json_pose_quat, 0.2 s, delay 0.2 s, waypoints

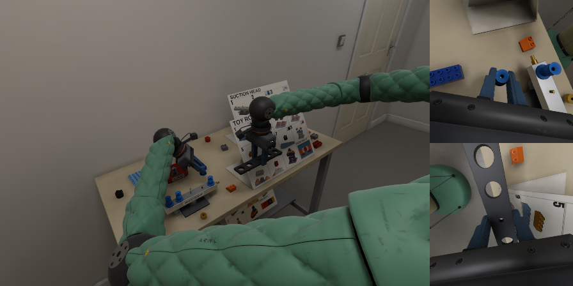R 645 -52 147, 0 0 -100, 100 -8 0, 39. L 827 96 75, -35 -52 -78, -83 56 0, 19. Base. Camera 183 506 660, 68 -52 -52, -63 -77 -6
{"right": {"position": [0.645, -0.052, 0.147], "rotation": [0.000, -0.734, -0.680, 0.000], "gripper": 0.039}, "left": {"position": [0.827, 0.096, 0.075], "rotation": [0.293, 0.444, -0.832, 0.156], "gripper": 0.019}, "base": [0.000, 0.000, 0.000]}

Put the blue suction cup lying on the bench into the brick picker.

{"right": {"position": [0.645, -0.051, 0.147], "rotation": [0.000, -0.733, -0.680, 0.001], "gripper": 0.000}, "left": {"position": [0.826, 0.097, 0.097], "rotation": [0.295, 0.447, -0.829, 0.160], "gripper": 0.000}, "base": [0.000, 0.000, -0.001]}
